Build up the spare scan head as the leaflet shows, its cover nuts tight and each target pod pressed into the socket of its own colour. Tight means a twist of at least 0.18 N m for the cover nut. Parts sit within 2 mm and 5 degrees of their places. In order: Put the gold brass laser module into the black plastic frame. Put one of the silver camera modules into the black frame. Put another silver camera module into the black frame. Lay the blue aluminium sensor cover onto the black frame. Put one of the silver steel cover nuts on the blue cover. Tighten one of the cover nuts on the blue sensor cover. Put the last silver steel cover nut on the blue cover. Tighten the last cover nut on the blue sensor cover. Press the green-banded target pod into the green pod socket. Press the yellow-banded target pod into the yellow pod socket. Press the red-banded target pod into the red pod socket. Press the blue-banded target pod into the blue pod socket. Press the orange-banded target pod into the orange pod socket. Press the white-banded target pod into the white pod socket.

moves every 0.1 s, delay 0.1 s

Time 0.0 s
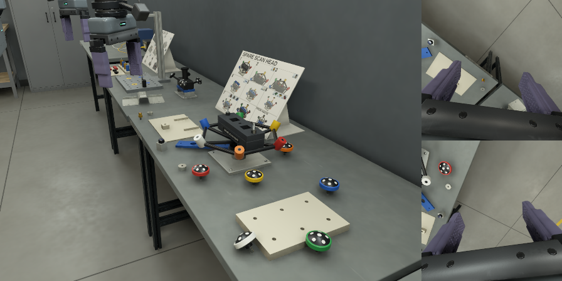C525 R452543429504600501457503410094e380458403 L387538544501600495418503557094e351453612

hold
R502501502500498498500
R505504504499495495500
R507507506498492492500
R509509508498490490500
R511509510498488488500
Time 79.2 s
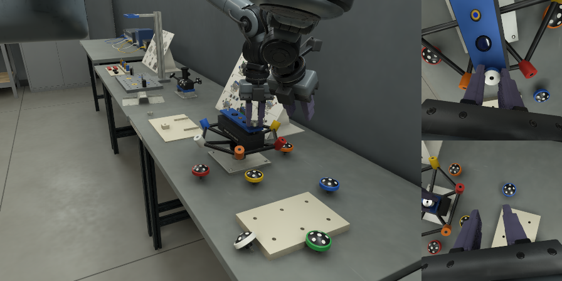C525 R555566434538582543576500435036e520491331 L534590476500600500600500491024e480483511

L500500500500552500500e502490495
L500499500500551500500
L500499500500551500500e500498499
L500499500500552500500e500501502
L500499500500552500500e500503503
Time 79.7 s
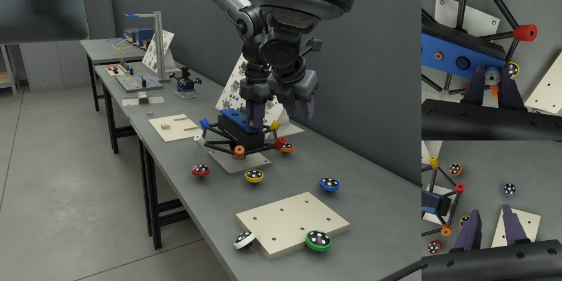C525 R555566434538582543576500435036e520491331 L534590476500600500547500412024e481478509

L500499500500552500500e500500501
L500499500500551500500e500499500
L500499500500552500500e499500499
L500499500500552500500e500500501
L500499500500552500500e500499500
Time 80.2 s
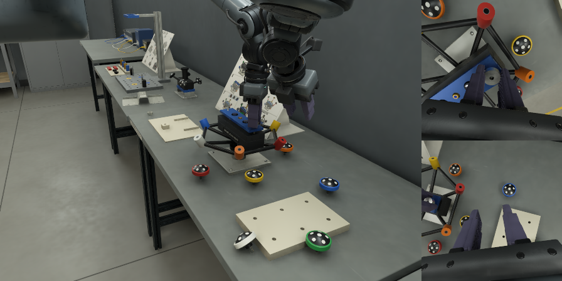C525 R555566434538582543576500435036e520491331 L534590476500600500452500412024e481479509

L500499500500551501500e501499498
L500499500500552500500e500498499
L500499500500548500500e500499500
L500499500500530500500
hold
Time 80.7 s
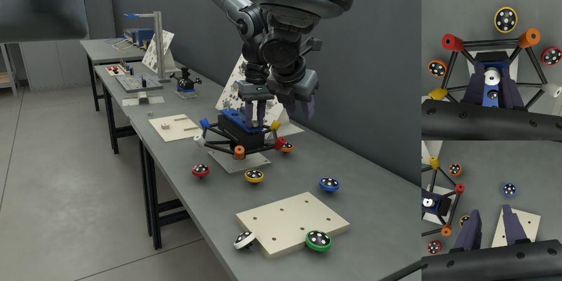C525 R555566434538582543576500435036e520491331 L534590476500600500400500490024e481478509

hold
L500499500500500500500
L500499500500500500513
hold
hold
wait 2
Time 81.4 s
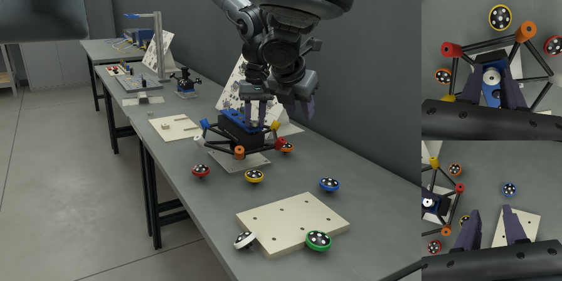C525 R555566434538582543576500435036e520491331 L534590476500600500400500499037e481478509

hold
L500500500500497500500
L500500500500478500500
L500500500500458500500
L500500500500450501500
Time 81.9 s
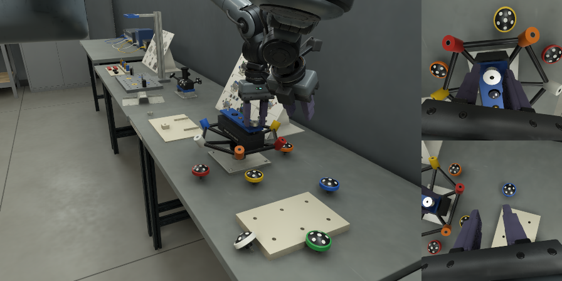C525 R555566434538582543576500435036e520491331 L534590476500600500403500476037e481479510

L500500500500449500500
L500500500500448500500
L500501500500448500500
L500501500500449500500
L500500500500449500500
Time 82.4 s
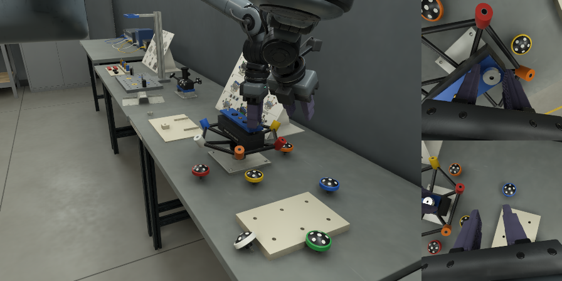C525 R555566434538582543576500435036e520491331 L534590476500600500467500406037e479488513

L500500500501448500500
L500500500501448500500
L500500500500449500500
L500500501500449500500e499505501
L500500501500448500500e500502500
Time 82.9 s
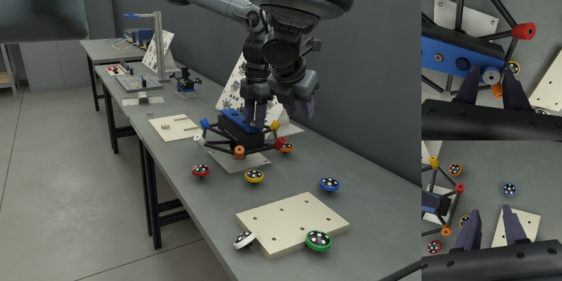C525 R555566434538582543576500435036e520491331 L534590476500600500560500420037e478495515

L500500499500448500500e501499499
L500500500500448500500e501499499
L500500500500449500500e500500500
L500500500500448500500e500499500
L500500500500448500500e500500500
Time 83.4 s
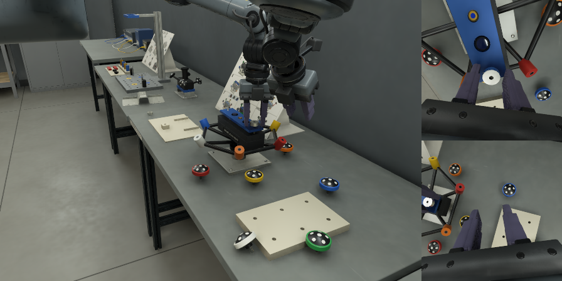C525 R555566434538582543576500435036e520491331 L534590476500600500600500507037e478496515

L500500500500449500500e501499499
L500500500500449500500
L500500500500448500500e500501500
L499500500500448501500e501498499
L500499500500448500500e501500499
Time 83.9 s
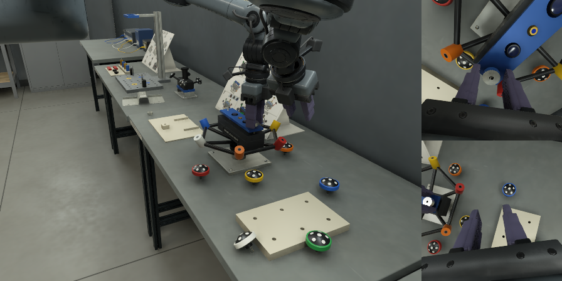C525 R555566434538582543576500435036e520491331 L534590476500600500549500587037e478496515

L500500500500448500500e500499500
L500500500500448500500e500500500
L500500500500450500500
L500500500500458500500
L500501500500466500500
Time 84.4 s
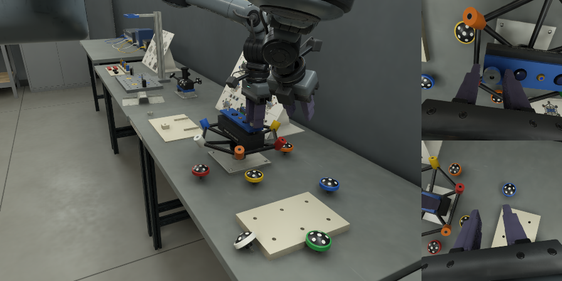C525 R555566434538582543576500435036e520491331 L534590476500600500456500590037e477497515

L500500499500469500500e496514500
L500500500500478500500e495518499
L500500501500491500500
hold
L500500500500500500463
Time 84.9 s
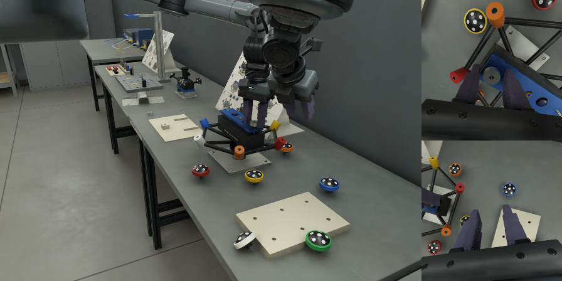C525 R555566434538582543576500435036e520491331 L534590476500600500425500566037e476504515

hold
hold
hold
hold
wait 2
L500500500500514500500e502492501
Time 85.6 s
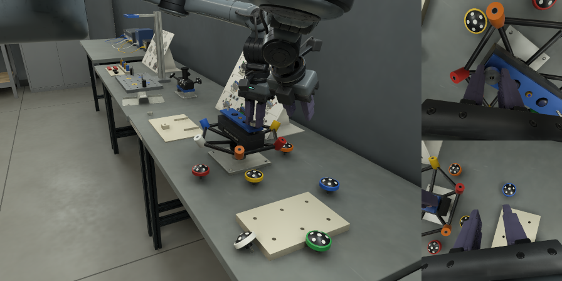C525 R555566434538582543576500435036e520491331 L534590476500600500425500566025e476504515

L500500500500535500500
L500500500500548500500e503485501
L500500500500551500500e504480500
L500500500500551500500e504480499
L500500500500552500500
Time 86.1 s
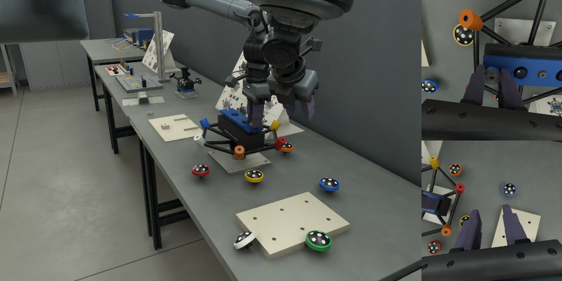C525 R555566434538582543576500435036e520491331 L534590476500600500480500598025e478497515

L500500500500552500500e503485498
L500500500500552500500
L500500500500552500500
L500500500499552500500
L500500500499551500500
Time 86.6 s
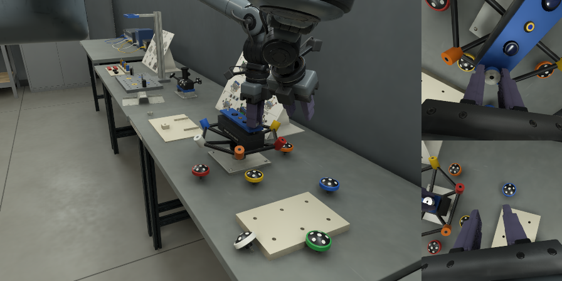C525 R555566434538582543576500435036e520491331 L534590476500600500571500570025e479489513

L500500500500551500500
L500500500500552500500
L500500500500552500500
L500500500500551500500e504484492
L500500500500552500500
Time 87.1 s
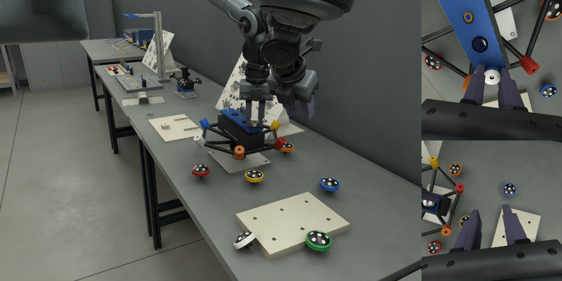C525 R555566434538582543576500435036e520491331 L534590476500600500598500479025e481482511

L500500500500552500500e502492496
L500499500500551500500e500501501
L500499500500551500500e501501502
L501499500500552500500e501499500
L501499500500552500500e501501501
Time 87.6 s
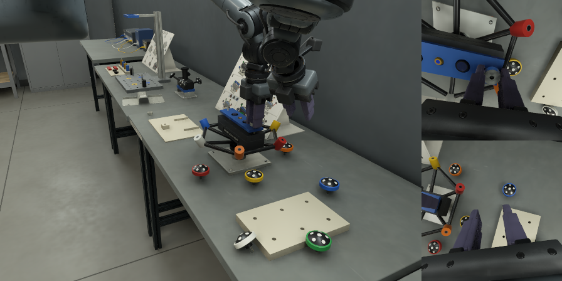C525 R555566434538582543576500435036e520491331 L534590476500600500536500407025e481479509

L501499500500552500500e501501501
L501499500500552500500e501499500
L500499500500552500500e500500501
L500499500500551500500e501499501
L500499500500551500500e500498500
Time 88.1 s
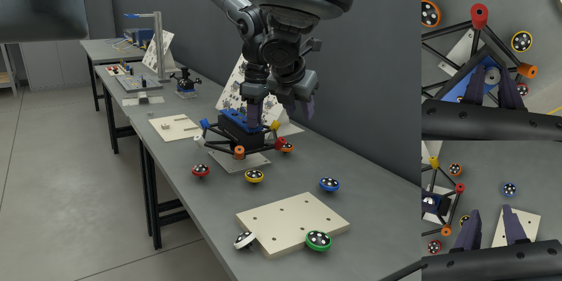C525 R555566434538582543576500435036e520491331 L534590476500600500441500419025e481479509

L500499500500552500500e500498500
L500499500500552500500e500499500
L500499500500538500500
L500499500500517500500
hold
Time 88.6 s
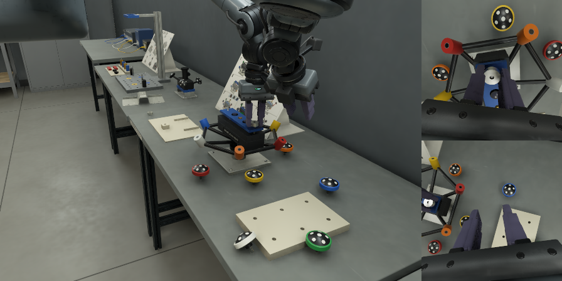C525 R555566434538582543576500435036e520491331 L534590476500600500400500496025e481478509

hold
L500499500500499500512
hold
hold
hold
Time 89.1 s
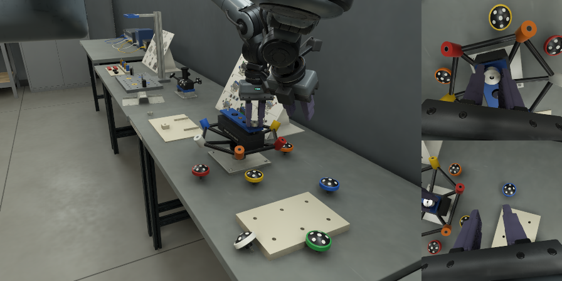C525 R555566434538582543576500435036e520491331 L534590476500600500400500499032e481478509

hold
L500500500500487500500
L500500500500465500500
L500501500500452500500
L500500500500449500500
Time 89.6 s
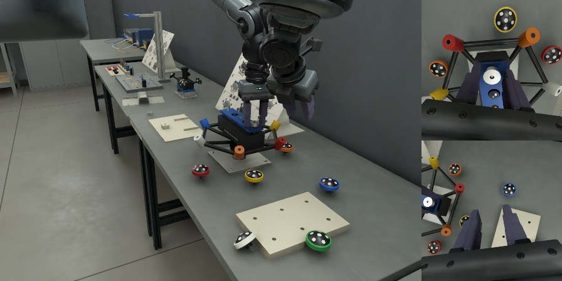C525 R555566434538582543576500435036e520491331 L534590476500600500403500474037e481480510

L500500500500448500500
L500500500500448500500
L500500500500449500500
L500500500500449500500
L500501500500448500500
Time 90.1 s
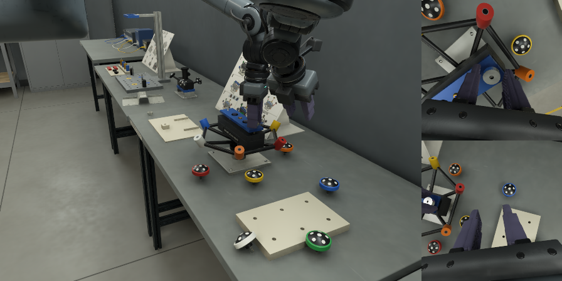C525 R555566434538582543576500435036e520491331 L534589476500600500468500405037e479488513

L500501499500448500500
L500500500500449500500
L500500500500449500500
L499500500500448500500e501504500
L500500500500448500500e501499500
